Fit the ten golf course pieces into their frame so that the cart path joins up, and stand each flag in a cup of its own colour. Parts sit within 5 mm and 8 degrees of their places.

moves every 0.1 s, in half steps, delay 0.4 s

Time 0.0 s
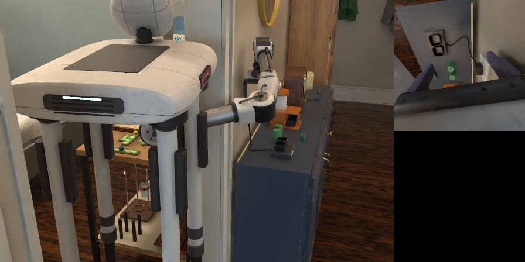C523 R564651684500600501402499520110e553626601

hold
B499501497
B498502489
B497505478
B495508466
B493510456
B491512446
B490514438
B489516431
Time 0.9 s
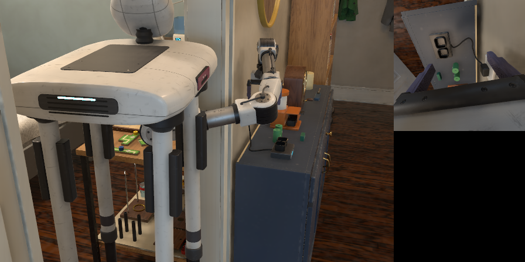C523 R569651679500600501403499524110e554626598

B489517427
B488518423
B488519421
B488519420
B488518421
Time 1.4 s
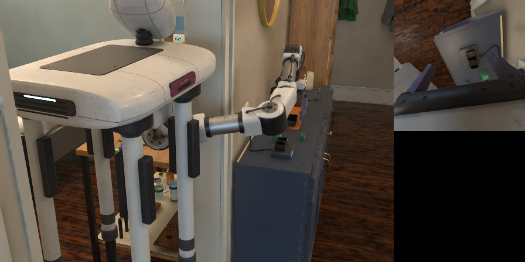C523 R589651647500600501410499544110e557626573

B489517425
B489516430
B490515436
B491513444
B493511453
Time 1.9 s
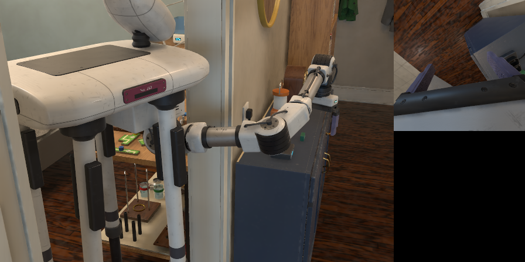C523 R604651601500600501426499567110e553626539

B494509463
B496506474
B498503485
hold
hold
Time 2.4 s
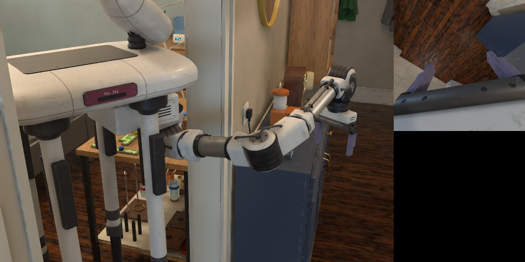C523 R607651565500600501442499581110e543626514

hold
hold
hold
hold
B497502498
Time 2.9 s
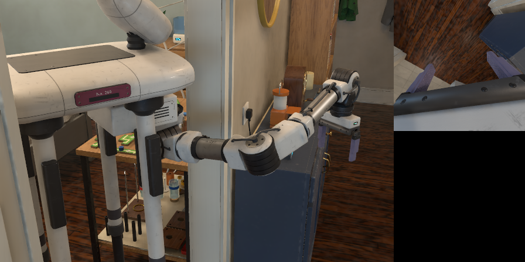C523 R606651559501600501445499583110e540626508

B491506493
B483511487
B476516481
B469520476
B463525471
B457529467
B452532463
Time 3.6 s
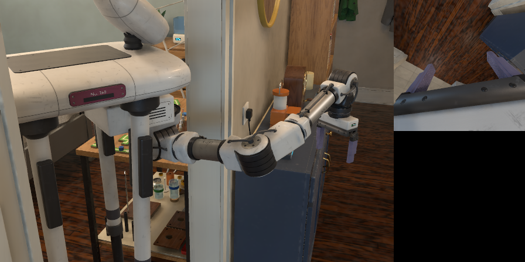C523 R603651556500600501446499584110e535626506

B448535459
B445538456
B442540454
B440541453
B439542452
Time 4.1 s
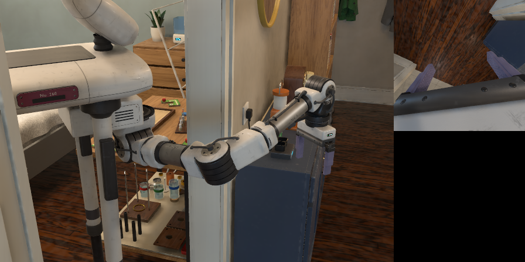C523 R580651537501600501456499590110e508626495

B440542452
B441541453
B442540454
B444538456
B448536459
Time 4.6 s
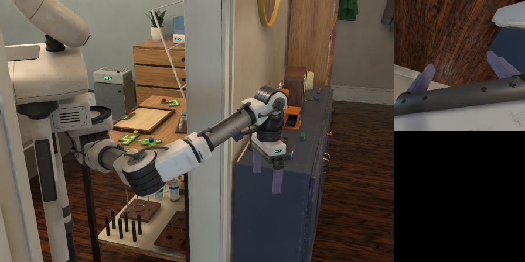C523 R542651512501600501471499596110e463626483

B452532462
B457529466
B463525470
B469521476
B475516481
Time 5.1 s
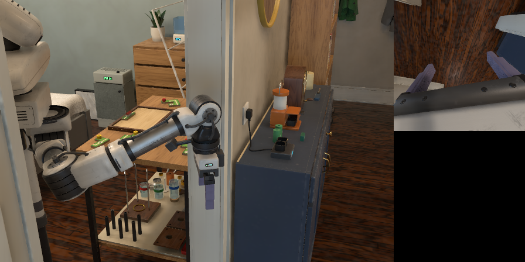C523 R501651496501600501487499599110e419626480

B482511486
B490506492
B496503497
B497504498
B493508495
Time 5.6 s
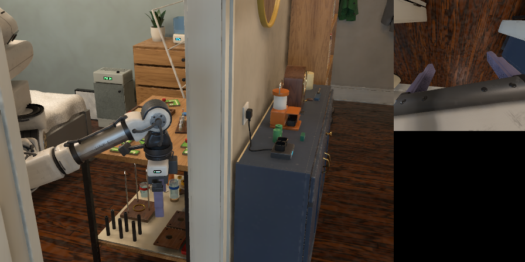C523 R474651489501600501497499600110e391626481

B487514491
B481520487
B477525485
B473529482
B470533480
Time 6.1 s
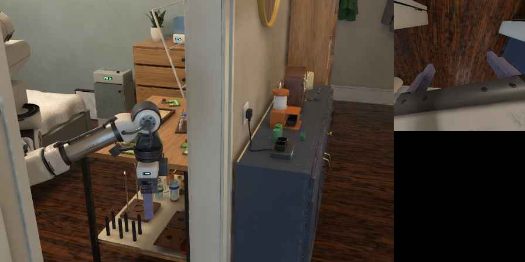C523 R469651488501600501499499600110e385626482

B467537477
B465540475
B463542474
B462544473
B460545472
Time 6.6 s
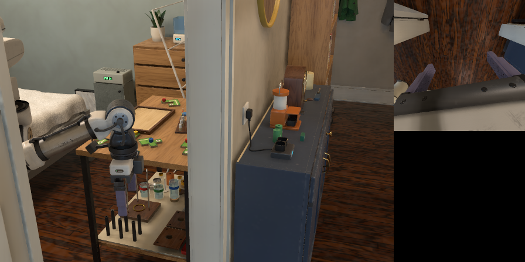C523 R452651492501600501505499600110e368626491

B460546472
B459546472
B460545472
B462543473
B464541474
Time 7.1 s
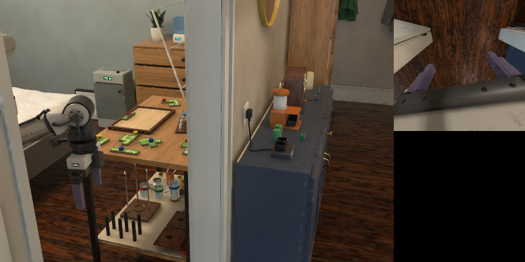C523 R425651500501600500515499599110e342626507

B466539476
B468536478
B471532481
B475527483
B480523486
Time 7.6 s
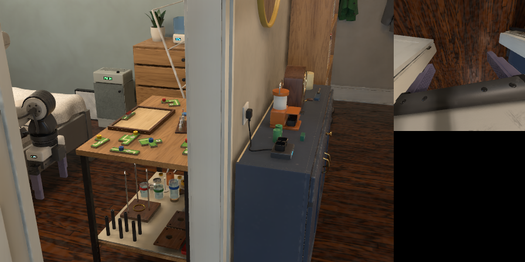C523 R398651512501600500524499597110e316626527

B484518489
B489513492
B493507495
hold
hold
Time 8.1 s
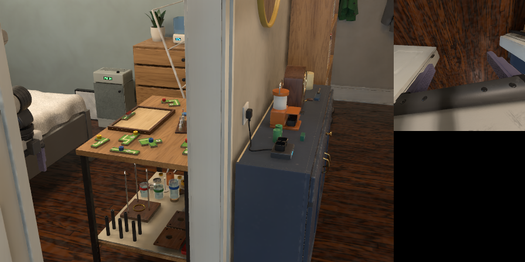C523 R380651522501600500531499595110e299626542

hold
hold
hold
hold
B500502500
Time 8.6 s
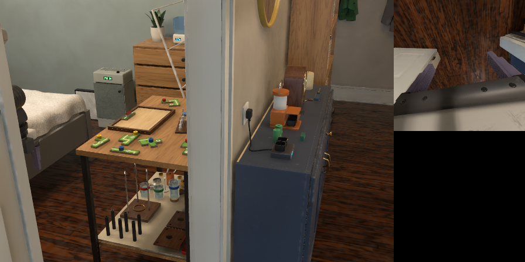C523 R376651524501600500533499595110e295626546

B500504500
B500507500
B499509500
B499511500
B499514500
B499516500
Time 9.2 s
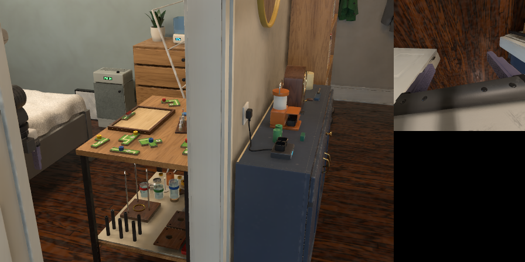C523 R377651525501600500533499595110e296626547

B499518500
B499521500
B499523500
B498525500
B498527500
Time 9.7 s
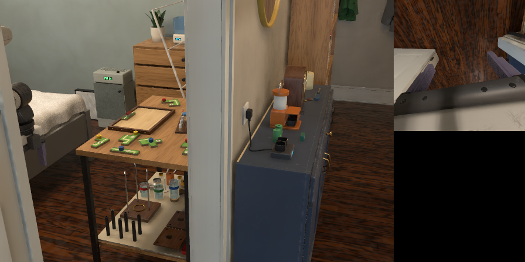C523 R378651531501600500533499595110e297626553

B498529500
B498531500
B498533500
B498535499
B498536499
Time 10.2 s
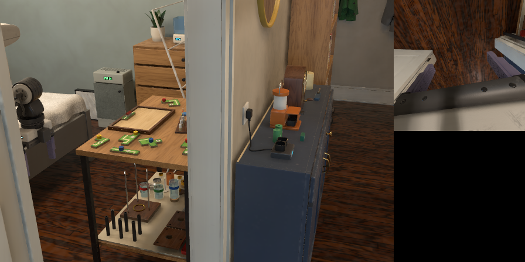C523 R382651544501600500533499595110e301626564

B497538500
B497539500
B497541500
B498542500
B498544500
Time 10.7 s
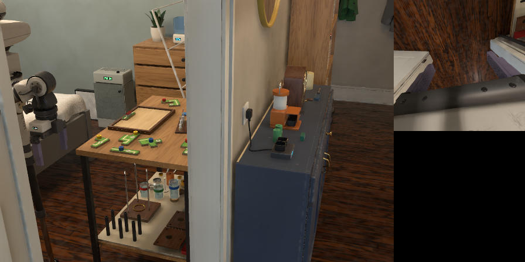C523 R386651561501600500533499595110e305626581

B497544500
B497545500
B497546500
B497547500
B497547500
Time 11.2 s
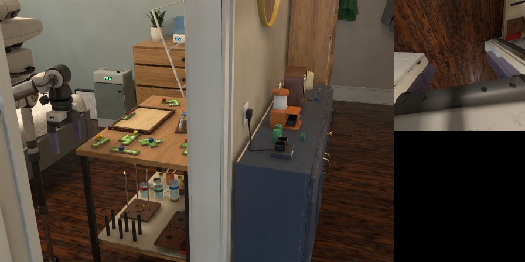C523 R393651582501600500533499595110e311626602

B497548500
B497548499
B497548499
B497548500
B497549500
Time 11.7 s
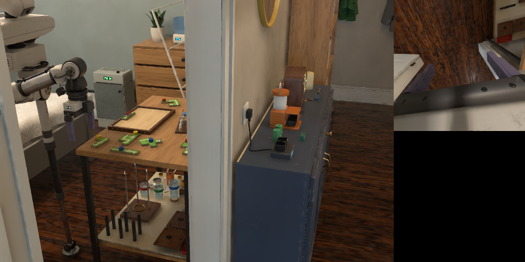C523 R399651605501600500533499595110e318626625

B497549500
B497548500
B497547500
B497546500
B497546500
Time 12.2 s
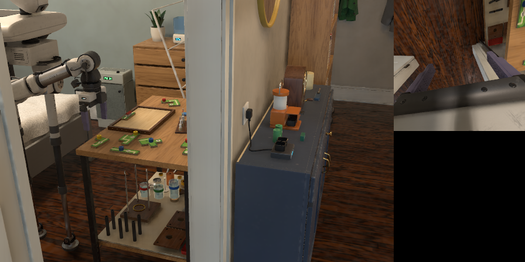C523 R406651629501600500533499594110e324626649

B497546500
B497545500
B497543500
B497542500
B497541499
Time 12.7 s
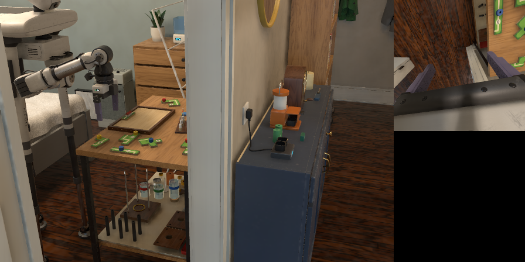C523 R412651653501600500533499594110e331626673

B498540499
B498538500
B498537500
B498535500
B498533500
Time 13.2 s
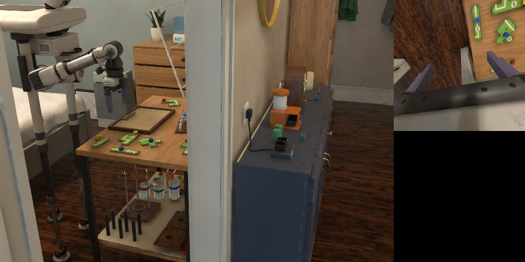C523 R418651674501600500533500594110e337626695

B498531500
B498530500
B498528500
B498526500
B498523500
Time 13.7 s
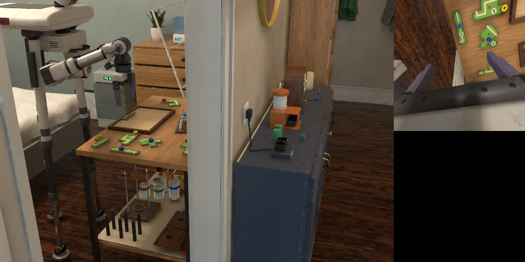C523 R424651692501600500533500594110e342626713

B499521500
B499519500
B499517500
B499514500
B499512500
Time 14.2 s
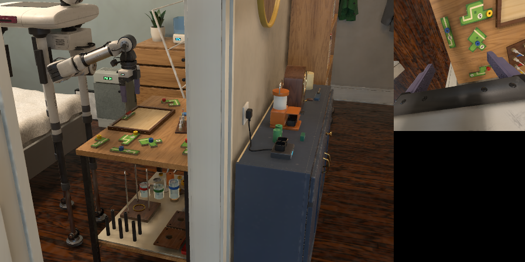C523 R427651705501600500533500594110e346626727

B499509500
B500507500
B500504500
hold
hold
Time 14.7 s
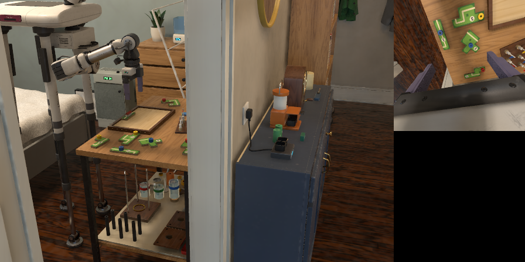C523 R429651713501600500533499594110e348626735

hold
hold
hold
R496508495500500500460e494498501
R491518492500500500460e486494502
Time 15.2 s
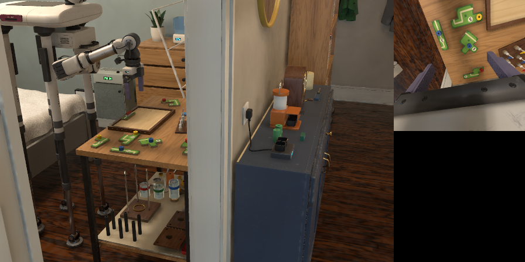C523 R430651714501600500533499594110e349626736

R486530488500500500460e476492503
R481538485e471488504
R476550476500500500460e464484506
R472562473500500500460e463486508
R471566472500500500469e465502505
R467568470e468524500
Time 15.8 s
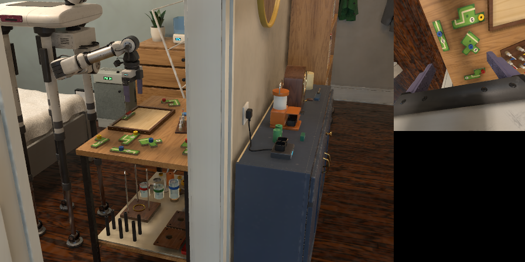C523 R428654713501600500533500594102e346625737

R467568470e471534499
R469568471e473536501
R471568472e478536500
R472570473e480534501
R477572477
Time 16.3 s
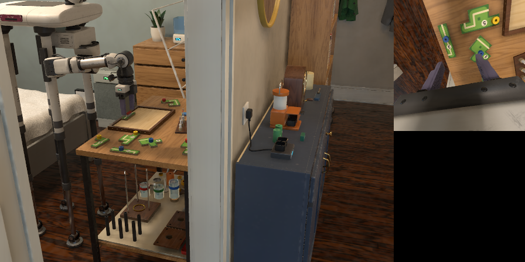C523 R421670706501600500533500594059e338625738

R485568483
R492560490
R498554496
R501544498
R501534498
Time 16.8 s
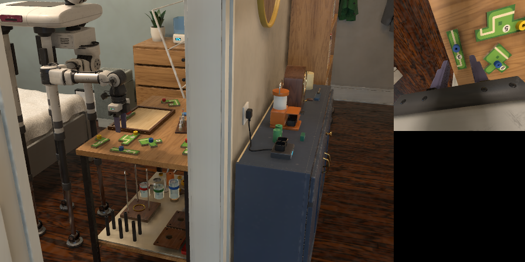C523 R413688699501600500533499594042e332635738

R500522500
R500514500
R500506500
hold
hold
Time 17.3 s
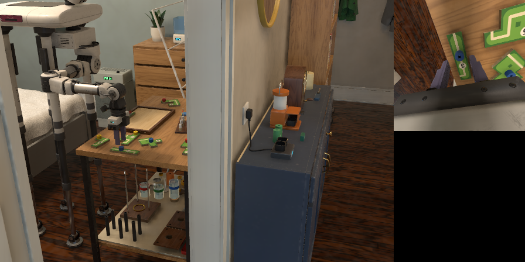C523 R413701697501600500533500594042e332642738

R500510500
R500520500
R502526501
R502526501
R502522501
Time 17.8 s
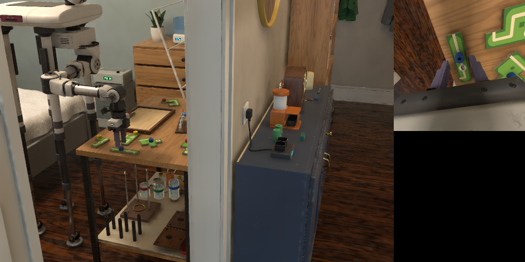C523 R413703697501600500533500594042e332643738

R501516498
hold
R500502500
hold
hold
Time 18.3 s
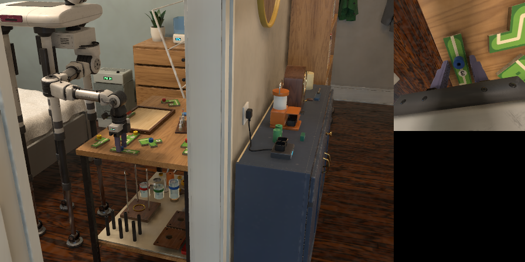C523 R413709698501600500533500594042e332647738

R500500500500500500460
R500500500500498500460
R500500500500498500460
R500500500500500500500
R500500500500500500472
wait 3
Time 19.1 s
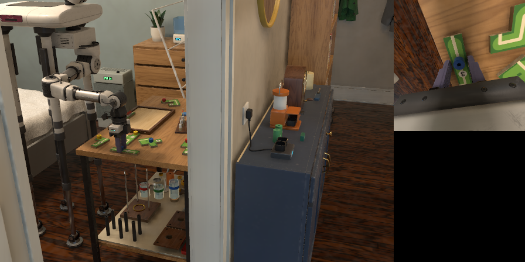C523 R413710697501600500532500595028e332647738

R500492500
R500480500
R500462500
R499450504
R502446521
R509450543
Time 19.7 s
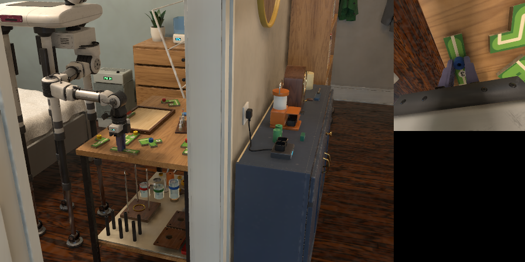C523 R413709697501600500532500595021e332647738

R514468561e492482501
R519488571e493490503
R520502580e494500501
R521504583e497504500
R519502581e500502500
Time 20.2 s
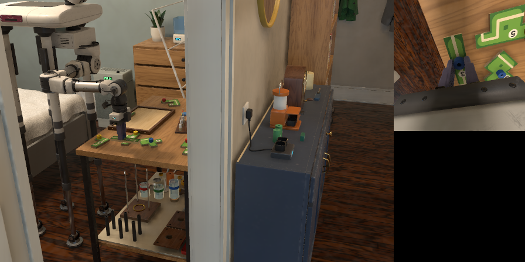C523 R414697703501600500532500595021e331642738

R519500581e506500499
R519500581e509502497
R516498582e511500498
R514498581e515500496
R516500579e518500495
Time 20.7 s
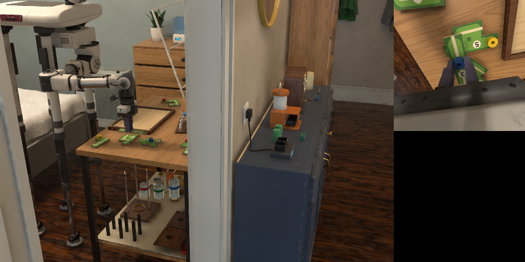C523 R419697724501600500532500595021e330641738

R518500579e523500494
R518500579e529500493
R519498581e535500492
R519498581e539500493
R519500581e543500494
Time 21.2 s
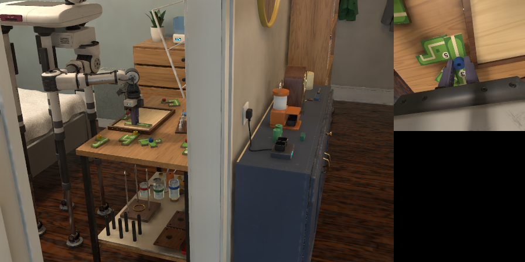C523 R424696745501600500532500595021e333641737

R519502581e548500494
R518502583e552500495
R518498583e558498497
R516498582e562500499
R516500582e563500500
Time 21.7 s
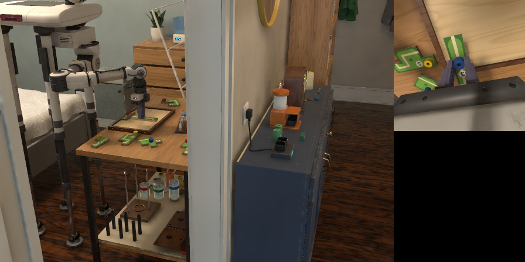C523 R429696766501600500532500595021e343641736

R514502581e567500505
R516500579e570494508
R514500581
R514498581
R516498579
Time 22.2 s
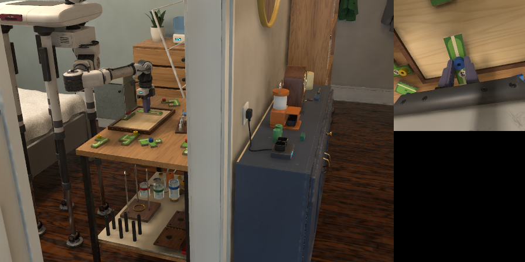C523 R433696788501600500532500595021e359641735

R518498579
R520500577
R517502573501502498500
R514508561e559498527
R511516547
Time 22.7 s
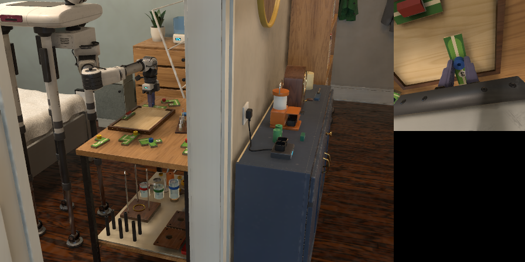C523 R437696808501600500532500595021e379640738

R506524526
R502530511
R500522503
R500514500
hold
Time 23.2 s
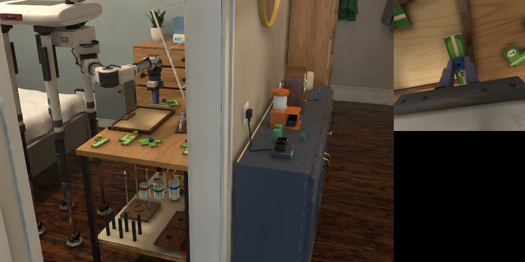C523 R441699824501600500533500594021e396640746

hold
R500500500
hold
hold
R500504500
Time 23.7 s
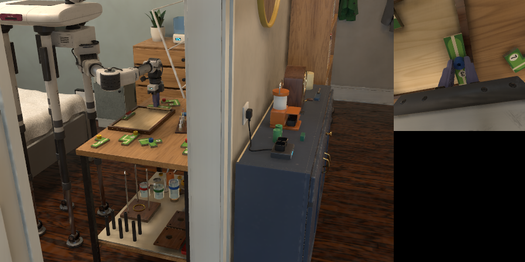C523 R441703825501600500533499594021e398643746

R500506500
R501506498500498500500
R501506498
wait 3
R500500500
R498502499
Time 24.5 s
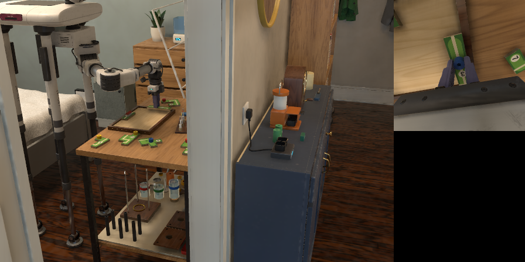C523 R442704825501600500532499595021e397644746

R500506500
R500506500
R502506501
R502506501
R502506501
R500504500
R500504500
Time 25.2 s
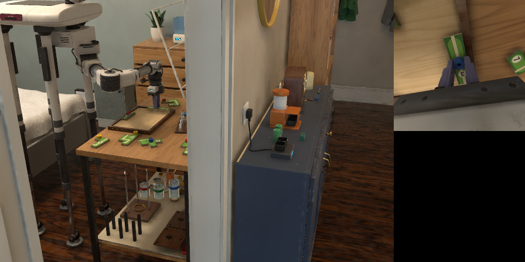C523 R442705824501600500532499595021e397644746

R500504500
R500504500
hold
hold
R500502500500500500521
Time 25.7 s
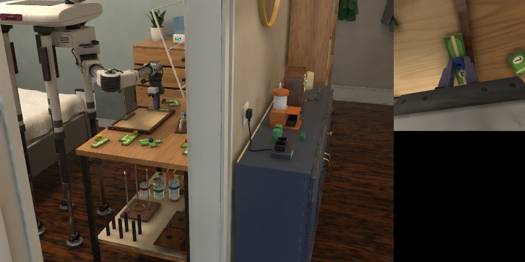C523 R442707825501600500532499595021e398645746

hold
hold
hold
hold
hold
hold
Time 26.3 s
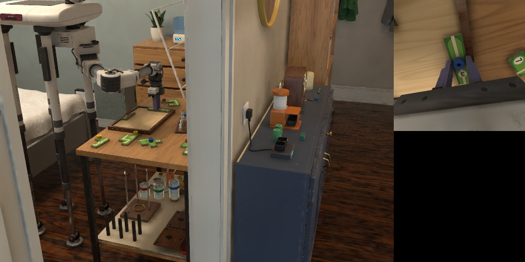C523 R442707825501600500532499595035e398645746

hold
R500490500
R500478500
R501464498e503474500
R502454494
R503452475
R502456452
R501474432
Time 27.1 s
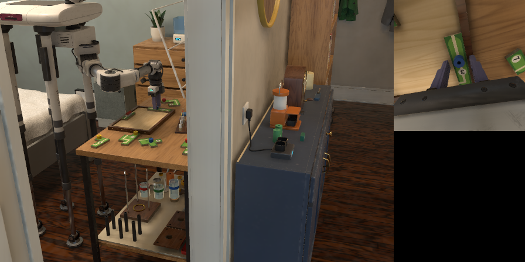C523 R442704825501600500532499595042e398644746

R502492423
R503502419
R502500416e434496479
R503498415
R504498417
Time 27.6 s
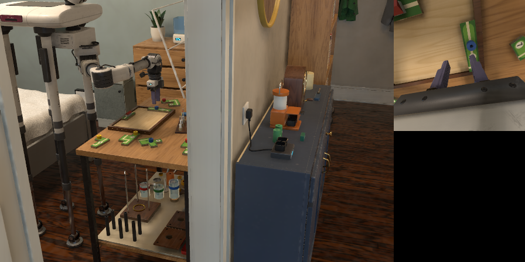C523 R442694814501600500532499595042e390639743

R504498417
R502498416
R501498415e450496492
R499500417e457494495
R502498416
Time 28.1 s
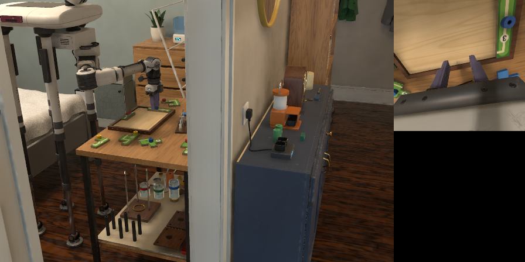C523 R443694792501600501532499595042e373640737

R507500417
R513502419
R520500422
R528500422
R535502425
